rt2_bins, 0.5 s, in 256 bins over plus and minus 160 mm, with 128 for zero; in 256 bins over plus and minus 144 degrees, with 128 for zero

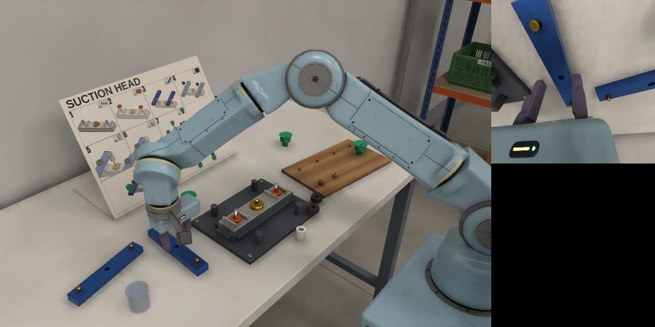R 560 357 893, 0 0 -100, 5 100 0, 44. Base. Camera -38 772 1535, 57 -63 -53, -74 -67 0

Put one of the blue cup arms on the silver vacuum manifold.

0 128 126 118 128 128 128 100 128 128 128
